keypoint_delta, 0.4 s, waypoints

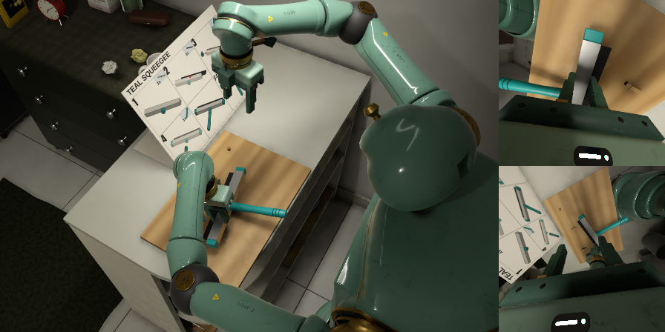R -42 761 720, -1 100 -1, 76 0 -66, 60. L -101 1030 562, 21 98 -7, -93 22 29, 25. Base. Camera 1090, -2 82 57, 100 2 0

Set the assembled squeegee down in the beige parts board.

R500500500 L521513493475495512426515518 B500500500
